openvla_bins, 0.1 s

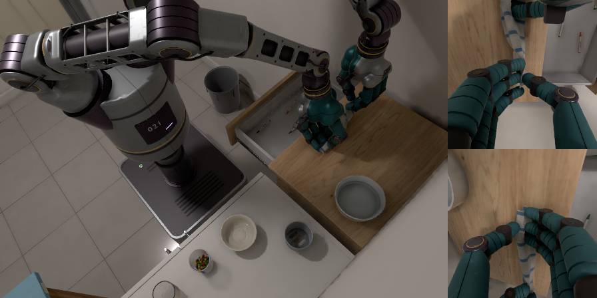R 379 -34 1159, 35 63 69, -58 -44 69, 10, tips 0 -21 231, 37 17 234, 0 18 234, -37 17 234. L 482 -190 1156, 16 49 86, -65 -61 46, 0, tips 0 14 230, 37 -6 233, 0 -14 236, -37 -7 232. Camera 1220, -15 -49 -86

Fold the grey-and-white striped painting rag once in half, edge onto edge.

126 126 129 128 128 128 13 128 128 128 128 128 128 128 128 128 128 128 128 126 125 131 128 128 128 0 128 128 128 128 128 128 128 128 128 128 128 128
